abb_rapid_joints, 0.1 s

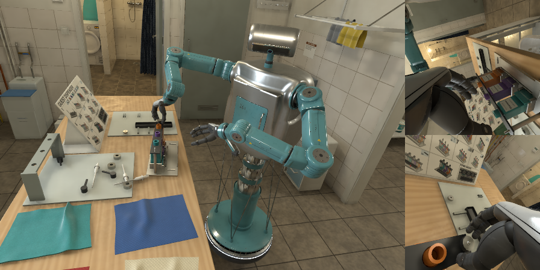R joints 109 47 -115 113 74 -105 149, 442 -321 146, 0 0 -100, 9 -100 0, 38, tips 15 20 124, 24 74 126, 6 74 125. L joints 62 41 -65 115 88 -35 -91, 465 -4 200, 70 -54 -47, 60 80 -2, 59, tips 15 -10 125, 24 -84 126, 7 -84 126. Torso joints 359. Base. Camera 1053 694 740, -58 -64 -49, -77 63 8
T_ROB_R: MoveAbsJ [108.8,47.1,-114.7,113.1,74.0,-105.0,148.8], vmax, fine, tool0;
T_ROB_R: g_MoveTo 38.1;
T_ROB_R: Set_thumb [15.1,20.5,124.1];
T_ROB_R: Set_index [23.8,73.7,125.6];
T_ROB_R: Set_middle [6.5,73.5,125.3];
T_ROB_L: MoveAbsJ [62.1,41.4,-64.8,115.4,87.5,-34.9,-91.2], vmax, fine, tool0;
T_ROB_L: g_MoveTo 59.1;
T_ROB_L: Set_thumb [15.0,-9.9,124.5];
T_ROB_L: Set_index [23.5,-84.0,125.5];
T_ROB_L: Set_middle [6.7,-83.9,125.5];
Set_torso [359.5];
Set_base [0.0,0.0,0.0];

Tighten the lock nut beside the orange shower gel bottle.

T_ROB_R: MoveAbsJ [111.5,53.1,-117.3,121.7,63.5,-98.1,132.8], vmax, fine, tool0;
T_ROB_R: Set_thumb [14.9,20.6,124.1];
T_ROB_R: Set_index [23.6,73.9,125.7];
T_ROB_R: Set_middle [6.5,73.4,125.3];
T_ROB_L: MoveAbsJ [62.2,41.5,-64.9,115.5,87.4,-34.9,-91.0], vmax, fine, tool0;
T_ROB_L: g_MoveTo 59.3;
T_ROB_L: Set_thumb [15.1,-9.5,124.5];
T_ROB_L: Set_index [23.8,-83.5,125.6];
T_ROB_L: Set_middle [6.7,-84.0,125.5];
